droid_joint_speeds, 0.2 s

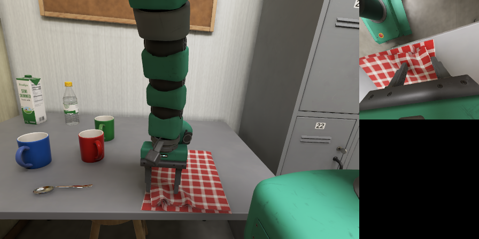R joints -36 15 -23 31 89 10 -14, 334 294 37, 0 0 -100, 6 100 0, 62. Torso joints 346. Camera -80 302 362, 95 -9 -31, -7 -99 8

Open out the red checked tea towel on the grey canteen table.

[0.19, 0.00, -0.07, -0.06, -0.26, 0.03, 0.90, 0.46, 0.000]
